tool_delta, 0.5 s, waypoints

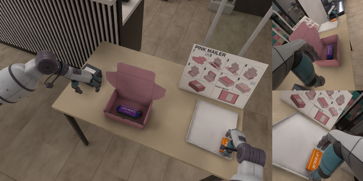R 521 958 305, 1 100 3, 46 -3 89, 94, tips 21 1 153, 30 114 155, 6 115 155. L -228 792 535, 9 100 1, -98 9 -18, 66, tips 21 -15 153, 30 -101 154, 6 -101 155. Base. Camera 993, 2 83 56, 100 -3 0

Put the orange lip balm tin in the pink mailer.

R500510506500500500499t500501500i500500500m500501500 L499499500500501500499t500500500i500500500m499500500 B500500500
